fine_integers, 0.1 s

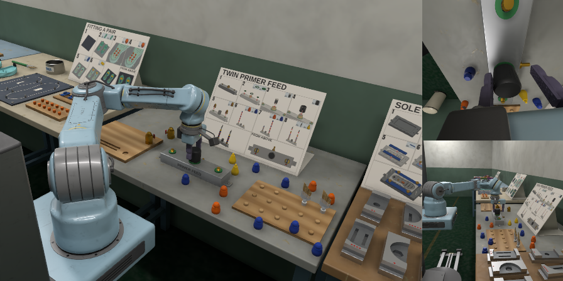R 482 4 68, -1 0 -100, 99 16 -1, 60. Base. Camera -341 -562 662, 76 45 -47, 54 -84 7
48154,415,6779,-20357,-23855,45,6004,0,0,0

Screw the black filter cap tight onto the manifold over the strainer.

48220,472,6779,-16967,-26399,-74,6004,1,-5,1
